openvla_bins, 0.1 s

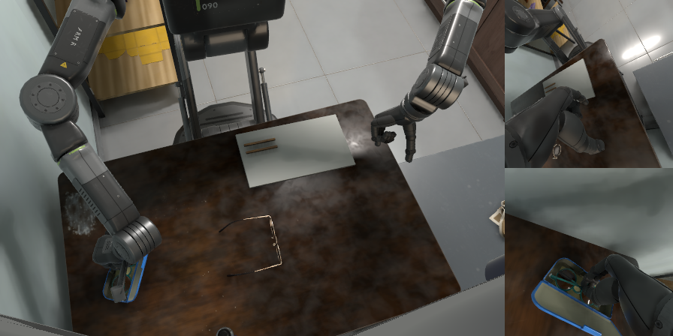R -305 227 984, 11 44 89, -98 -9 17, 0, tips 15 43 123, 24 51 125, 6 52 125, -10 43 56, -22 42 51. L 337 -46 998, 10 83 55, 54 42 -73, 54, tips 15 0 124, 15 -94 125, 6 -44 74, -10 -40 66, -21 -39 60. Base. Camera 1019, 1 -45 -89

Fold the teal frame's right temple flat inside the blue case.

128 128 129 128 128 128 0 128 128 128 128 128 128 128 128 128 128 128 128 128 128 128 128 128 128 128 128 128 144 128 128 128 128 128 128 128 128 128 128 128 128 128 128 128 128 128 128
